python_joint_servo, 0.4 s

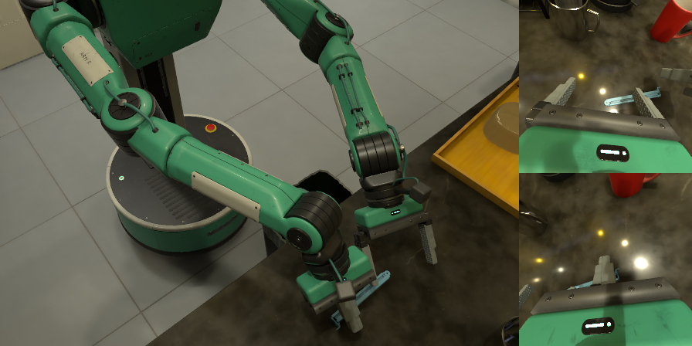R joints 88 5 -78 24 -112 60 -146, 952 -164 57, 57 3 -82, -18 -97 -16, 0. L joints 82 -2 -68 34 51 -49 21, 936 -24 56, 71 -23 -66, -31 -95 0, 110. Torso joints 521. Camera 1056 -450 801, -47 38 -79, 63 78 0
right.servo_j([1.544, 0.092, -1.359, 0.422, -1.956, 1.042, -2.541])
right.gripper.move(0.000)
left.servo_j([1.429, -0.041, -1.185, 0.598, 0.892, -0.855, 0.366])
left.gripper.move(0.110)
torso.move(0.521)

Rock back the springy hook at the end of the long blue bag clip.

right.servo_j([1.533, 0.094, -1.361, 0.422, -1.957, 1.031, -2.541])
left.servo_j([1.424, -0.063, -1.180, 0.546, 0.899, -0.829, 0.339])
